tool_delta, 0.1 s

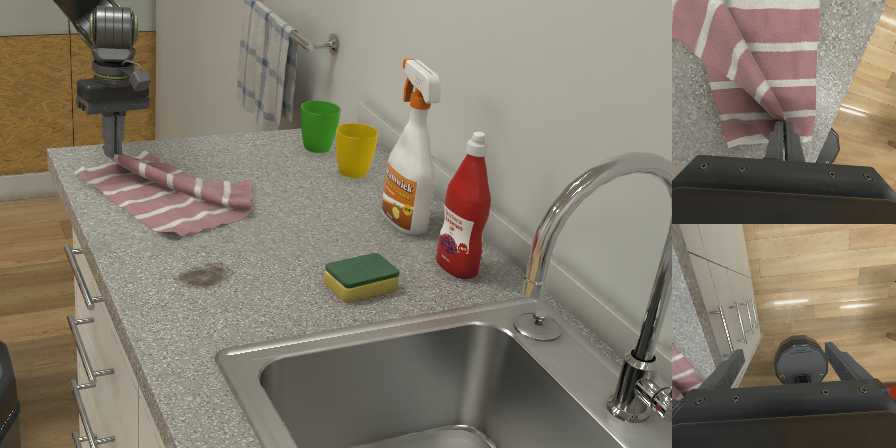R -510 592 1258, 0 100 0, -91 0 -41, 110. L -318 682 1532, 0 100 -7, -81 -4 -58, 3. Camera 1643, 4 46 89, 100 -9 0

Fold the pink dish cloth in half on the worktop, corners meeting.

R500500500500500500500 L499509525503496500497
